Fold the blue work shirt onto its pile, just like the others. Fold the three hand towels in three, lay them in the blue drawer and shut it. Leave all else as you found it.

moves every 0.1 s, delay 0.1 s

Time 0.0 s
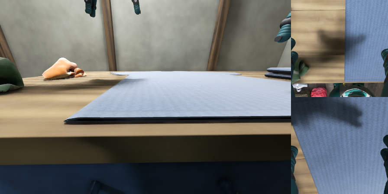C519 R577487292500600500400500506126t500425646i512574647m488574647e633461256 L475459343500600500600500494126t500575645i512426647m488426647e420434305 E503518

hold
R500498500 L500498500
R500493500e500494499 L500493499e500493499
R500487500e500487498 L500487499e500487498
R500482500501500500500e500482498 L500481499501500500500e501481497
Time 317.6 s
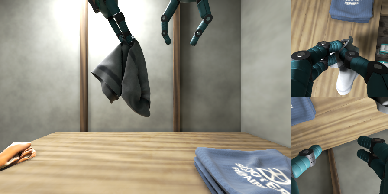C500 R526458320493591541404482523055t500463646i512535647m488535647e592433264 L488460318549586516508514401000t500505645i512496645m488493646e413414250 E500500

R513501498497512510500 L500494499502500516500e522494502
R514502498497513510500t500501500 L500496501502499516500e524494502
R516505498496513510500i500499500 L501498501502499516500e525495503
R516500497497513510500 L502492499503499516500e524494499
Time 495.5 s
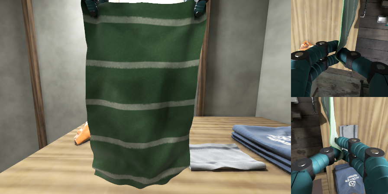C506 R527459304495598521500479598000t500494646i512504648m488505648e586409243 L473460304505598521500521402000t500506643i512494645m488494644e407434267 E500506

hold
hold
hold
hold
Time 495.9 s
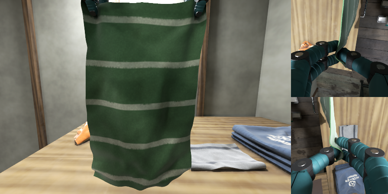C506 R527459304495598521500479598000t500494646i512504648m488505648e586409243 L473460304505598521500521402000t500506643i512494645m488494644e407434267 E500506

hold
hold
hold
hold
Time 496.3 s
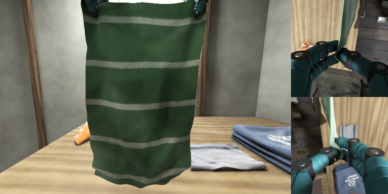C506 R527459304495598521500479598000t500494646i512504648m488505648e586409243 L473460304505598521500521402000t500506643i512494645m488494644e407434267 E500506

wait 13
R501500493499500500500e505503500 L499500493499500500500e497494495
R501500485e510505500 L499501485e494490490
R501502478498500500500e512504497 L500502479498500500500e493493490
R501502474498500500500e512503495 L500501475498500500500
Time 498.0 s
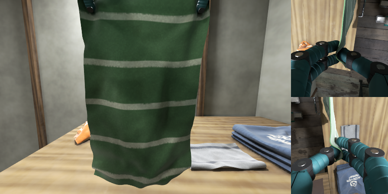C506 R527459301495598520500480598000t500494646i512504648m488505648e588410244 L473460301505598520500520402000t500506643i512494645m488494644e405432265 E500506

R501508476497500500500e512505498 L500507476497500500500
R501512480497500500500e511506500 L499511480497500500500
R500515482498500500500e508503497 L499515482498500500500
R500524484497500500500e507504499 L500524484497500500500
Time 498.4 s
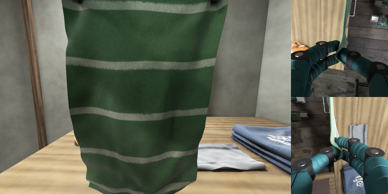C506 R527462291495598517500483599000t500494646i512504648m488505648e594412242 L472463291505598517500517401000t500506643i512494645m488494644e402432261 E500506

R500527489 L500527489
R500525495499500500500 L500525495499500500500
R500528501 L500528500
R500530504 L500530504e495511503
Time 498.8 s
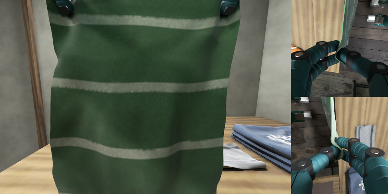C506 R527473286495599515500485599000t500494646i512504648m488505648e596413242 L472473286505599514500514401000t500506643i512494645m488494644e399435263 E500506

R500525507 L500524507e497508502
R500517509 L500516509
R501510515 L500511515
R501505521501500500500 L499506521501500500500
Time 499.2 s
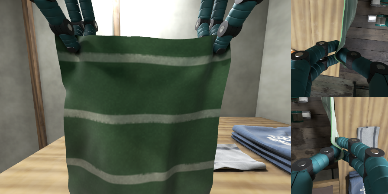C506 R527484288495599514500486599000t500494646i512504648m488505648e596416246 L473484289505599514500514401000t500506643i512494645m488494644e398440264 E500506

R500503526502500500500 L499503527502500500500
R499502530502500500500 L499503530502500500500
R500502531502500500500 L500503530502500500500
R500504530502500500500e491504511 L500504529502500500500
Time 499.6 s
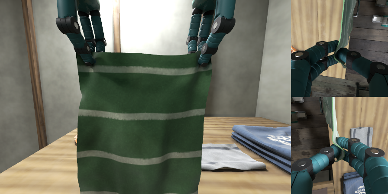C506 R527486300495599516500484599000t500494646i512504648m488505648e593419251 L472486300505599516500516401000t500506643i512494645m488494644e400443267 E500506

R500505528503500500500e491503510 L500505528503500500500e506503506
R500506526503500500500e493505510 L500506527503500500500
R501507525503500500500e493506510 L500506526503500500500
R501509525503500500500 L499509525503500500500
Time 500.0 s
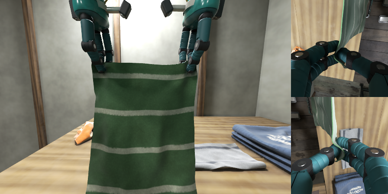C506 R527487312495598519500481598000t500494646i512504648m488505648e589420256 L473488312505598519500519402000t500506643i512494645m488494644e403444271 E500506

R500509525503500500500 L499510525504500500500
R500512524503500500500 L500513524503500500500
R500511524503500500500 L500512524503500500500e505513508
R500511524504500500500 L500511524504500500500
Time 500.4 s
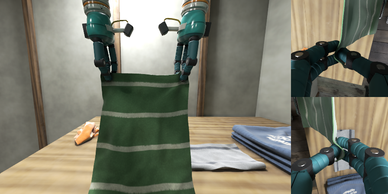C506 R527492323495597523500477597000t500494646i512504648m488505648e586425261 L473493324505597523500523403000t500506643i512494645m488494644e406448273 E500506

R500513523504500500500 L500513523504500500500
R500514522504500500500e493507509 L499513522504500500500
R500515522504500500500e492507508 L499515521504500500500
R500516522505500500500 L499517521504500500500
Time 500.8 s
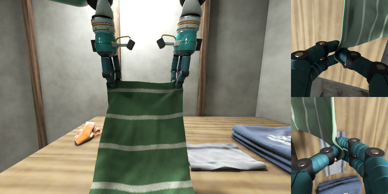C506 R527497334495596528500472596000t500494646i512504648m488505648e583428266 L472498334505596528500528404000t500506643i512494645m488494644e408453276 E500506

R500514521505500500500 L500515522505500500500
R501519520504500500500 L500520521504500500500
R501517521504500500500 L500518521505500500500
R500516520504500500500 L499517520505500500500
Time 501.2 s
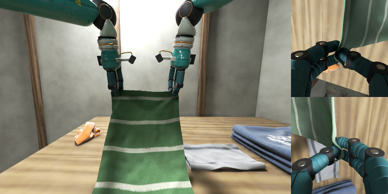C506 R527505343495594534500466594000t500494646i512504648m488505648e580434270 L472506344505594533500533406000t500506643i512494645m488494644e411457279 E500506

R500518519505500500500 L499517519504500500500
R500519519505500500500 L499518519504500500500
R500520519504500500500e491511508 L499519518505500500500
R500520518504500500500 L499520518505500500500
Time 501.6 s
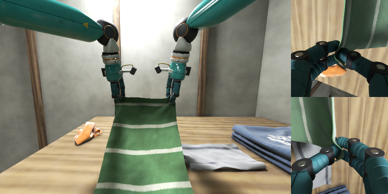C506 R527513352495592539500460592000t500494646i512504648m488505648e577439274 L472514353505592539500539408000t500506643i512494645m488494644e413462281 E500506

R500520517505500500500 L499520517505500500500
R500520517505500500500 L500520517505500500500t500493497
R500520517505500500500 L500520517504500500500
R500522516504500500500 L501521516504500500500
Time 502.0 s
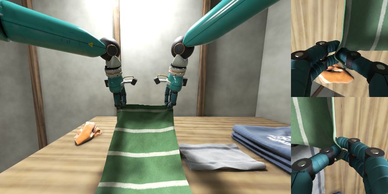C506 R527522360495589545500455589000t500494646i512504648m488505648e574445278 L472523360505589546500546411000t500506643i512494645m488494644e416468282 E500506

R500522516504501500500 L500522516504500500500i500506498m500505499
R500522516504501500500 L500522516504500500500
R500521515504500499500 L500521515504500500500i500506497
R500521514504500499500e490515506 L500521513504500500500i500506497m500506498
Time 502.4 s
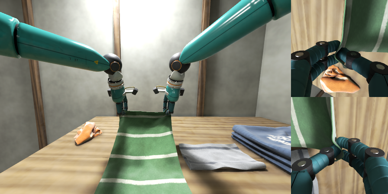C506 R527531367495586550501450586000t500494646i512504648m488505648e570453281 L472532368504586550500550414000t500506643i512494645m488494645e419474284 E500506

R500517511503500500500e492512504 L500517510503500500500t500492497
R500512508502500500500e495510503 L500513507502500500500
R500504504e498504501 L500504504
Re500501500 Lt500492496i500507497
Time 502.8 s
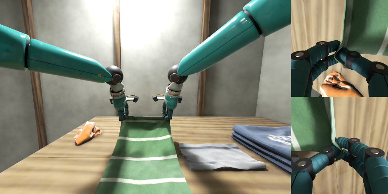C506 R527538372496584554500446584000t500494646i512504648m488505648e567459284 L473539373505584554500554416000t500505643i512494645m488494645e422479285 E500506

R500500500 Lm500507498
hold
E500503
Lm500507497 E500520
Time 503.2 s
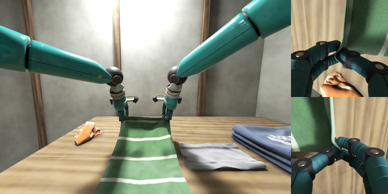C506 R527539373496584554500446584000t500494646i512504648m488505648e567459284 L472540373504584554500554416000t500505644i512494645m488494645e422479285 E500506

Lt500491496i500508497 E500548
E500576
E500589
E500581
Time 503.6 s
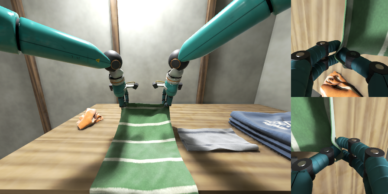C513 R527536372496584554500446584000t500494646i512504648m488505648e567456283 L473537372505584554500554416000t500505644i512495646m488494645e422476284 E500513

E500554
hold
hold
hold
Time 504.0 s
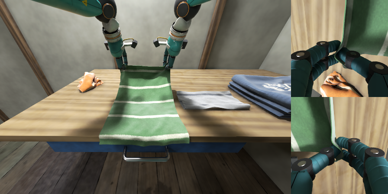C532 R527528373496584554500446584000t500494646i512504648m488505648e567449284 L473529373505584554500554416000t500505644i512495646m488494645e422468285 E500531

hold
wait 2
R501501504501500500500 L500500504501500500500
R502502507 L500499508
R501503508501500501500 L501500510501500501500
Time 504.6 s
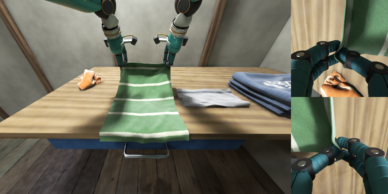C532 R527528374496584555500445584000t500494646i512504648m488505648e567449285 L473529374505584555500555416000t500505644i512495646m488494645e423468286 E500532

R501502508 L500499509502500501500
R501501505501500500500 L500499505
hold
hold
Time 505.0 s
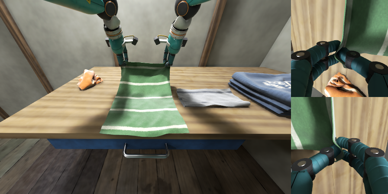C532 R528529377495583555501444583000t500494646i512504648m488505648e566452285 L473529377504583556500556417000t500505644i512495646m488494645e426469286 E500532

hold
hold
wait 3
R501501496499500500500 L499502496499500499500
R501503492498500500500 L499504492498501499500
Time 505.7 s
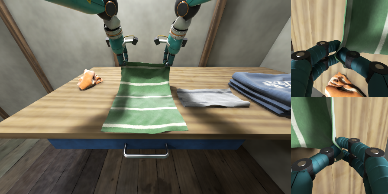C532 R528529377495583556500444583000t500494646i512504648m488505648e566452285 L473529378504583556500556417000t500505644i512495646m488494645e426469286 E500532

R500505488498500500500 L500505487497501500500
R501506484497500500500 L500506484497500500500
R501507483497500499500 L500507482497500500500
R500507483497500499500e502491498 L500507482497500500500
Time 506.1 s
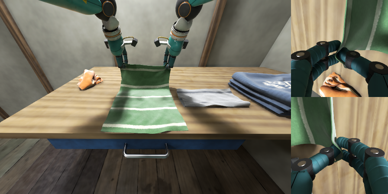C532 R528531372495585553500447585000t500494646i512504648m488505648e568449285 L473531372505585553500553415000t500505644i512495646m488494645e422469285 E500532

R500507482497500500500e502491497 L499506482497500500500
R500506482497500500500 L500506482497500499500
R501505482497500500500 L500505482497500500500
R501509481497500500500 L500509482496500500500
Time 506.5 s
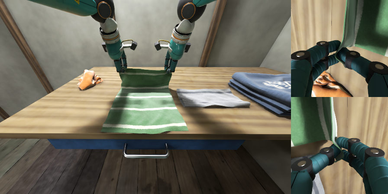C532 R528534364496587550500450587000t500494646i512504648m488505648e570446283 L473533364505586550500550413000t500505644i512495646m488494645e417469284 E500532

R500509483498500500500 L500509484
R500509484498500500500 L499510484
R500510485 L499511484499500500500
R501511485499500500500 L500511485498500500500
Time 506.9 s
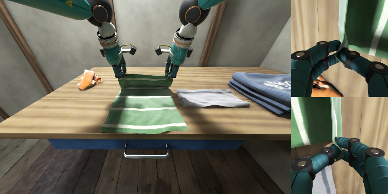C532 R528537357495588547500453588000t500494646i512504648m488505648e571444283 L473537358505588547500547412000t500505644i512495646m488494645e413470283 E500532

R501513485499500500500 L500512486
R500514487498500500500 L500514487499500500500
R499515488e505509502 L500515488
R500515488499500500500 L500515489498501500500
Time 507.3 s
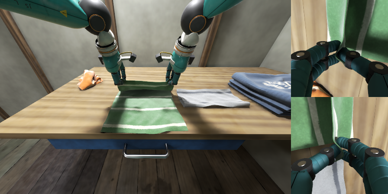C532 R528543350495589545500455589000t500494646i512504648m488505648e572445283 L473543350505589545500545411000t500505644i512495646m488494645e411472282 E500532

R501516490498500500500 L500516490
R501515493 L500515493498500500500
R500514495499500500500 L500514495
R500511497499500500500 L500510497499500500500
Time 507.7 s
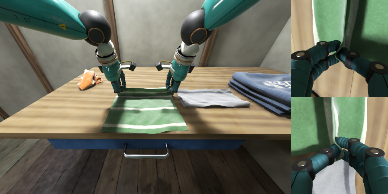C532 R528550346495590543500457590000t500494646i512504648m488505648e574448283 L473550346505590543499543410000t500505644i512495646m488494645e410475281 E500532

hold
hold
hold
hold
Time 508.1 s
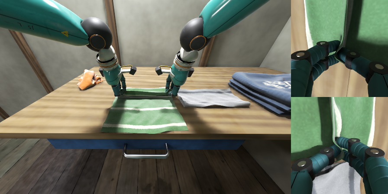C532 R528553345495590542500457591000t500494646i512504648m488505648e573450284 L473552345505591542499542409000t500505644i512495646m488494645e411476281 E500532

R500501497499500500500 L499502496
R499502495 L499502493
R499501496 L499501495
hold
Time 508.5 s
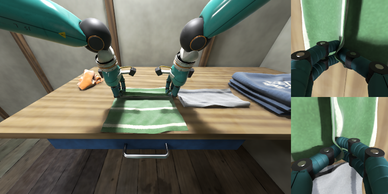C532 R527553343495591542500458591000t500494646i512504648m488505648e574450284 L472553343505591542500542409000t500505644i512495646m488494645e410476281 E500532

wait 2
Rt500512493i500490494m500489494 Lt500492497i500507497m500506498
R500499499t500507496i500495496m500493496 L499499499t500498499i500501499m500501499
R500498499t500493499i500508499m500507498 L499498499t500510501i500490500m500491501
R501497499t500497500i500504500m500502499 L500496499t500507502i500494501m500494501
